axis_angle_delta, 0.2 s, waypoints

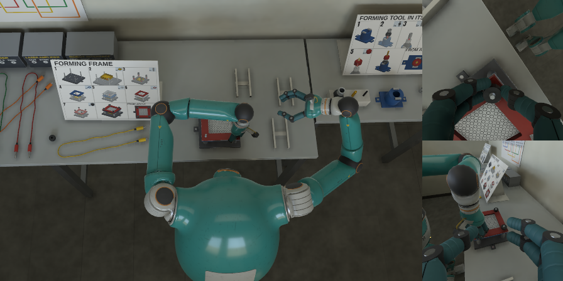R 398 -217 322, 23 86 -45, 97 -24 4, 40, tips 0 -29 146, 12 28 146, -12 28 146. L 365 -65 101, -1 1 -100, -77 64 1, 15, tips 0 18 145, 12 -10 144, -12 -17 146. Base. Camera -236 134 1784, 32 -5 -94, -4 -100 4

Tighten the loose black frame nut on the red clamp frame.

right position: 0.1 0.0 0.0; gripper: 4.0; thumb: 0.0 0.0 0.0; index: 0.0 -0.1 0.0; middle: 0.0 0.0 0.0
left position: 0.4 0.1 0.0; rotation: 0.03 -0.51 -0.86 0.3; gripper: 0.0; thumb: 0.0 -1.9 -0.9; index: 0.0 0.5 -0.2; middle: 0.0 1.4 -0.6
base: 0.0 0.0 0.0
